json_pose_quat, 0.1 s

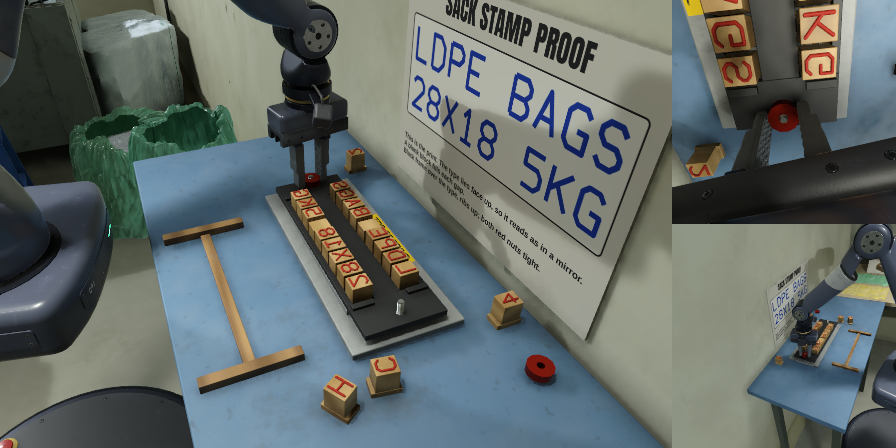R 474 146 47, 0 1 -100, -92 -38 0, 28. Camera 387 -552 460, 15 80 -59, 98 -18 -1
{"arm": {"position": [0.474, 0.146, 0.047], "rotation": [0.001, -0.832, 0.555, 0.003], "gripper": 0.028}}

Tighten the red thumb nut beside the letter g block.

{"arm": {"position": [0.474, 0.146, 0.046], "rotation": [0.000, -0.830, 0.557, 0.002], "gripper": 0.016}}
